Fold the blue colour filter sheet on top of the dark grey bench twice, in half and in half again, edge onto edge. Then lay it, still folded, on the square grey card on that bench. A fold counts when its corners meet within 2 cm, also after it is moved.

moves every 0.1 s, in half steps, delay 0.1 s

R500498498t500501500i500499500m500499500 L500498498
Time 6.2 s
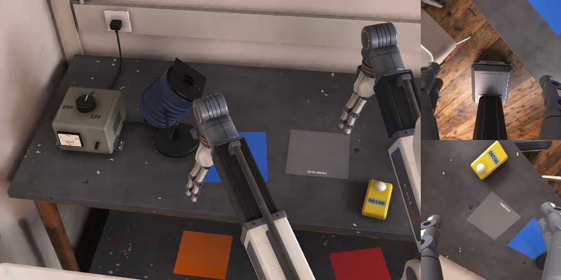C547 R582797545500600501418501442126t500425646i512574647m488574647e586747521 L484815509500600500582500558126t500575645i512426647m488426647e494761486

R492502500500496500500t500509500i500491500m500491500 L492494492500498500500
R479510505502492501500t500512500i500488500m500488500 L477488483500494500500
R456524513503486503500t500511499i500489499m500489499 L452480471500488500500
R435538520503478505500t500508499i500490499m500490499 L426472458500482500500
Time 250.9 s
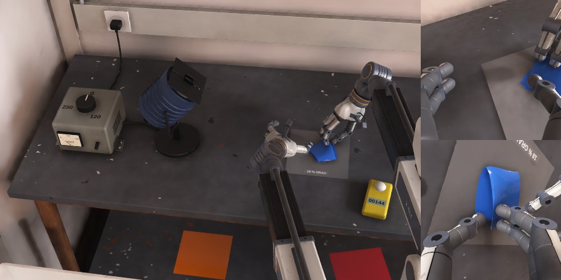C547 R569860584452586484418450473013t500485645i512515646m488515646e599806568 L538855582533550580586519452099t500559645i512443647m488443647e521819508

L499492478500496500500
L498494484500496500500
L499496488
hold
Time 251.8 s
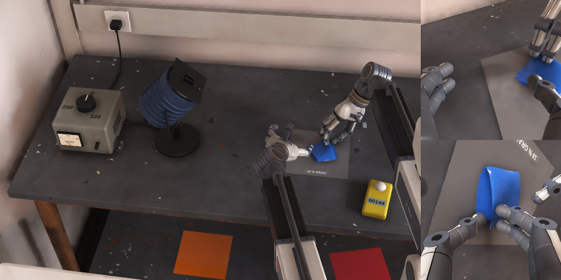C547 R569860584452587484418450473012t500485646i512515646m488515646e599806568 L538854578531550581587519455099t500559645i512443647m488443647e522818504

L499500506500502500500
Rt500494502 L499502511502504500500
L495504514502506500500
L496506516500506500500
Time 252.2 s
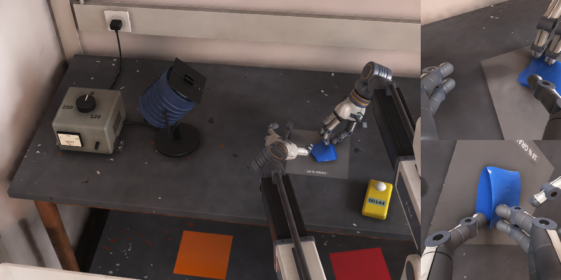C547 R569860584452587484418450473012t500485646i512515646m488515646e599806568 L537855580533550580586519453099t500559645i512443647m488443647e521820507

L498506515500506500500
L499508513
L500510508500504500500
Rt500493501 L499514504
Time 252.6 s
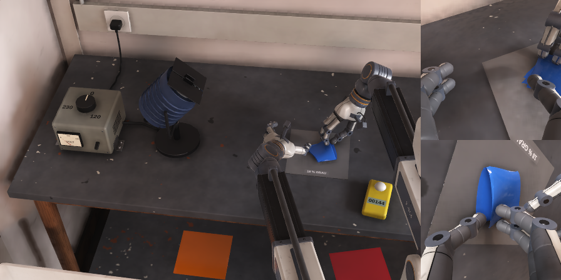C547 R569860584452587484418450473012t500485646i512515646m488515646e599806568 L537858583536550579584519450099t500559645i512443647m488443647e519822510

L500514502
L500512500
L502510500
L500506498
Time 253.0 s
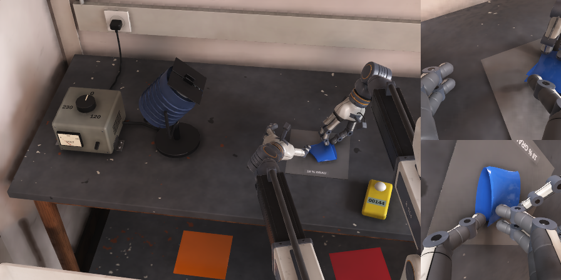C547 R569860584452586484418450473013t500484645i512515646m488515646e599806568 L537861584536550579584519449099t500559645i512443647m488443647e519824511

Rt500494502 L500502498
Lt500501500
hold
hold
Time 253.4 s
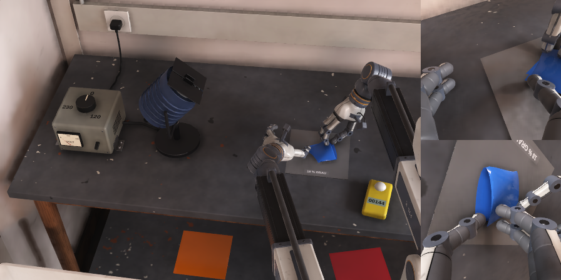C547 R569860584452586484418450473013t500484645i512515646m488515646e599806568 L537861584536550579584518449099t500559646i512443647m488443647e519825511

R500500498 L500500498500502502500
hold
R498500499
R495500497499500502500
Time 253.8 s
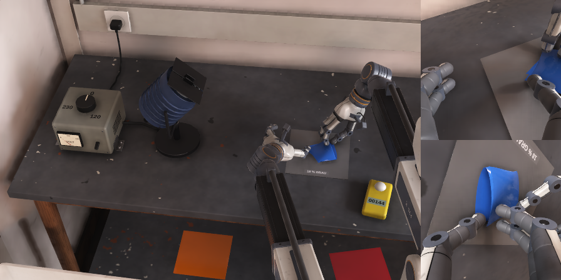C547 R569860584452586484418450473013t500484645i512515646m488515646e599806568 L537861584537550578584519449098t500559646i512443647m488443647e519825512

R493500498
Rt500495502
R493502498500500502500t500496502
R493502498
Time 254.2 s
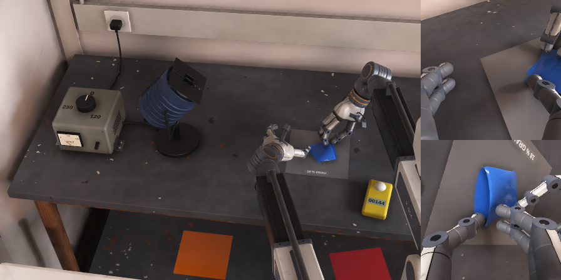C547 R568860584451586484419449473014t500483645i512515646m488515646e599806568 L537861584537550578584519449098t500559646i512443647m488443647e519825512

R491502496499500502500 Lt500502500
R491502496499500502500t500497502
hold
hold
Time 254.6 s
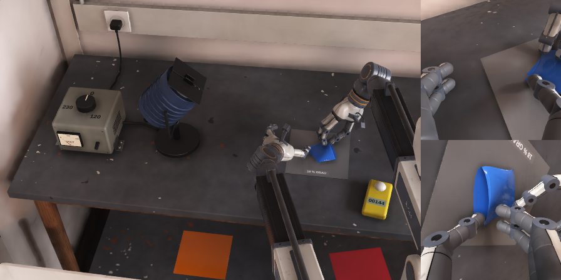C547 R567860583450585484419448473013t500484646i512515646m488515646e598806568 L537861584537550578584519449099t500559646i512443647m488443647e519825511

hold
hold
R495502497500498500500
R495502497500494498500t500496501
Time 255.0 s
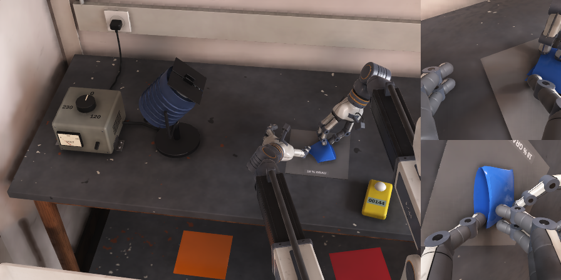C547 R567860583450585483419448473013t500485646i512515646m488515646e598806568 L537861584537550578584519449099t500559646i512443647m488443647e519825511

R495502497501490494500 Lt500502499
R495502497500486492500
R495502497501484489500
R495502495501484487500
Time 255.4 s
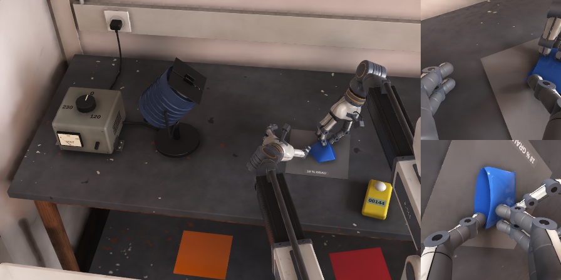C547 R566860583457588480419452466013t500485645i512515646m488515646e595805570 L537861584537550578584519449099t500559645i512443647m488443647e519825512

R495502495502484485500
R495502495502486485500
R495502495502486485500
R495502495504488484500 Lt500501500
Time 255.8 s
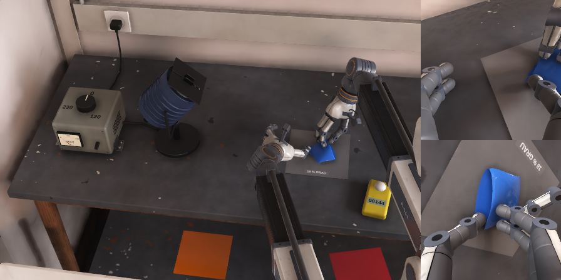C547 R566860583468592478419461457013t500484645i512515646m488515646e588803571 L537861584537550578584519449099t500559645i512443647m488443647e519825512

R495504495504488483500
R495504495506490482500
R494504493508492482500
R496504493508494482500
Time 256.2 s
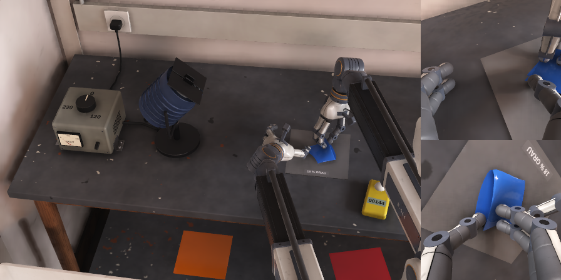C547 R565861583481596480418474450013t500485645i512515646m488515646e581801569 L537861584537550578584519449099t500559645i512443647m488443647e519825512

R497504495508494484500 Lt500501501
R497504495507496486500
R497504495507496488500
R497504497505498488500
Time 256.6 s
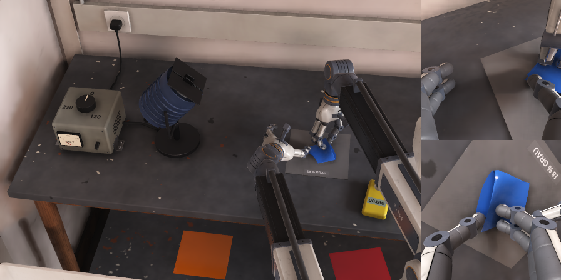C547 R565861582492599485417485446013t500484645i512515646m488515646e575800566 L537861584537550578584518449099t500559646i512443647m488443647e519824511

R499504496
R499504496501500496500
Rt500496501 Lt500501499
hold
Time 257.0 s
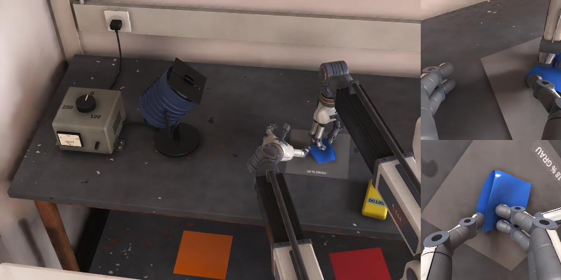C547 R565861582496599487417489445013t500484645i512515646m488515646e573800565 L537861584537550578584518449099t500559646i512443647m488443647e519824511

R501502498500500500500
hold
hold
hold
R501500498
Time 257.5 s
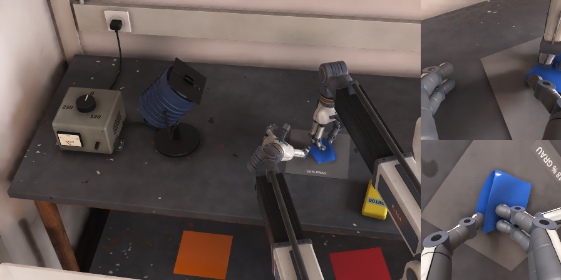C547 R565861582496599487417490445013t500484645i512515646m488515646e573800565 L537861584537550578584519449099t500559645i512443647m488443647e519825512

R501496498
R501490498
R502486500500504502500
R504482501501506504500t500501500
R506482501503508505500t500503499
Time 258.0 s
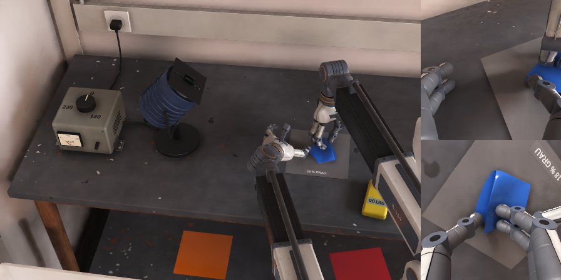C547 R565860582495599487416489447017t500481646i512515646m488515646e574799565 L537861584537550578584518449099t500559645i512443647m488443647e519824512

R508482498503512505500
R508480498503514505500
R506480499501514506500t500501500 Lt500501500
R506480499501514506500
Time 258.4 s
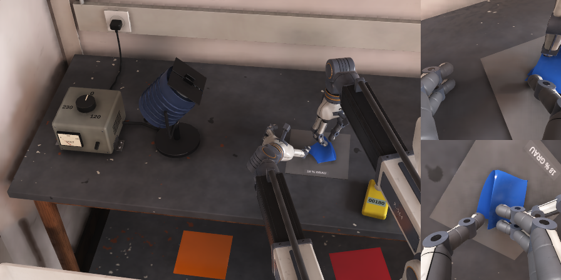C547 R567856582490599490413487453014t500484645i512515646m488515646e578796563 L537861584537550578584518449099t500559645i512443647m488443647e519824512

R506480499503514505500
R506480499503514505500
R505482497501512506500
R505486497501510504500
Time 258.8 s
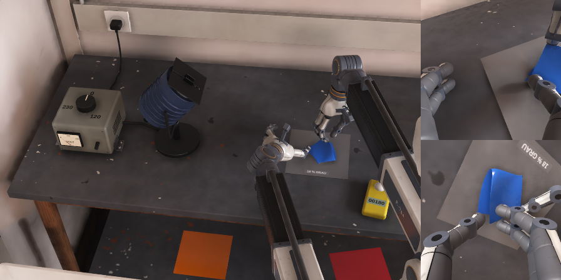C547 R567853583485599493409484462013t500484646i512515646m488515646e581793561 L537861584537550578584518449099t500559645i512443647m488443647e519824512

R503490497500508502500
hold
hold
hold
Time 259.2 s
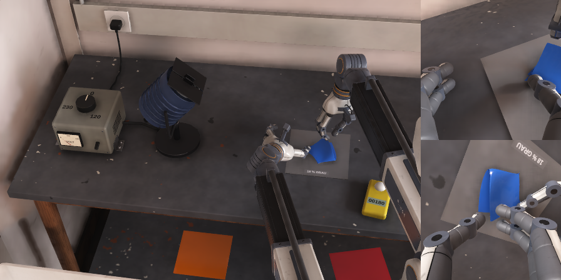C547 R568852582484598494408482466013t500484646i512515646m488515646e582792561 L537861584537550578584518449099t500559645i512443647m488443647e519824512

hold
L501498498
L501494498t500501501
L501490498
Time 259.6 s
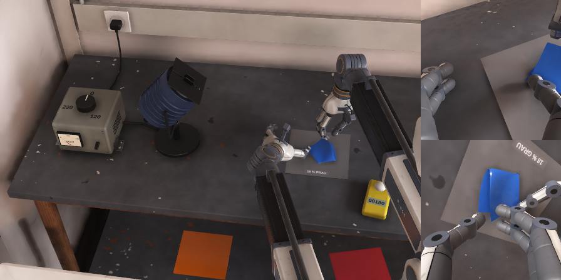C547 R568852582484598493408482466013t500484646i512515646m488515646e582792561 L537861584537550578584519449099t500559645i512443647m488443647e519824511

L499486496
L499484494t500499500
L496484493
L494486493t500499499
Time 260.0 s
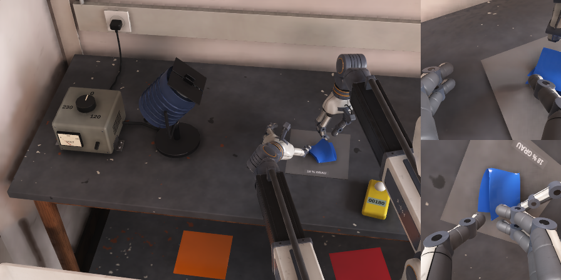C547 R568852583484598493408482466013t500484646i512515646m488515646e582792561 L537859583537550578584519449100t500560646i512443647m488443647e519822511

L494486491
L493486489
L491488488
L491490488
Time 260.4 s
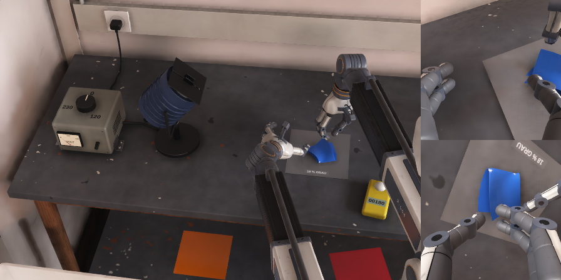C547 R568852583484598493408482466013t500484646i512515646m488515646e582792561 L536857582537550578584519448099t500559645i512443647m488443647e518821509

L491490490
L493490489
L496494491
L498496492
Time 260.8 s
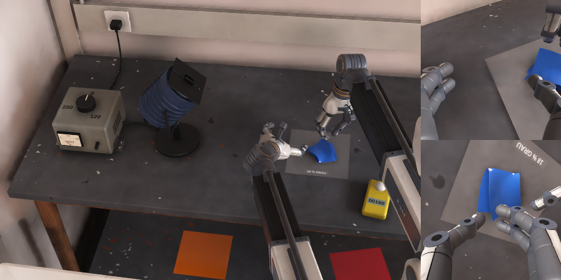C547 R568852583484598493408482466013t500484646i512515646m488515646e582792561 L534856580537550578584519449099t500559645i512443647m488443647e516820507

L499496496
hold
hold
hold
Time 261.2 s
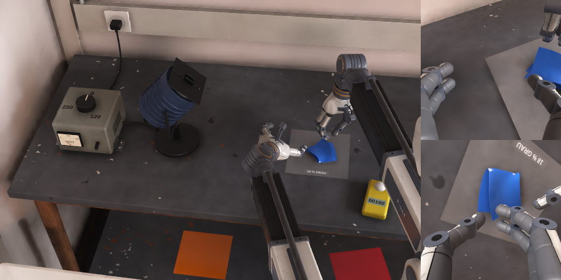C547 R568852583484598493408482466013t500484646i512515646m488515646e582792561 L534855580537550578584519449099t500559645i512443647m488443647e516819507

R501496498501502504500 L501496496
R502496500498504509500t500499500i500502500m500501500 L503494495
R500498500495510514500 L505490497
R500498500494514518500t500497500i500503500m500503500 L507488496
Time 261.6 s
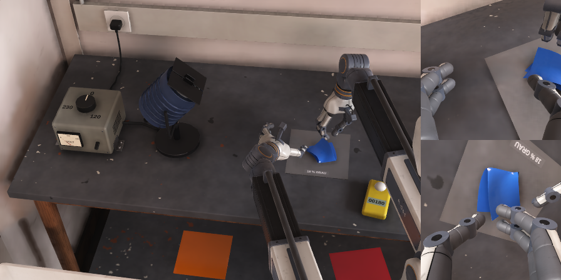C547 R568852583478597493408477469015t500483646i512516646m488515646e585793562 L534855580537550578584519449099t500559645i512443647m488443647e517819507

R502498500495516522500t500498500 L511486495
R502498500494518524500t500497500i500503500m500503500 L515486492
R500500500494518526500i500502500 L517488492
R500500498496516526500t500497500i500503500m500503500 L517490494
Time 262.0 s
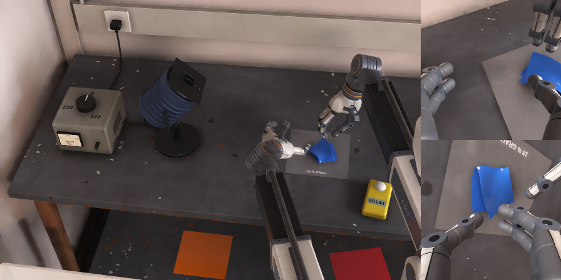C547 R568852583461592492410461482021t500480646i512519646m488518646e593796562 L537853579537550578584519448099t500559645i512443647m488443647e519817506

R500500498496516526500i500502500 L521490493
R500500498496518526500t500497500i500503500m500503500 L525490492
R500504500498518525500i500502500 L529494491
R500506500500518525500t500498500i500502500m500502500 L533496492
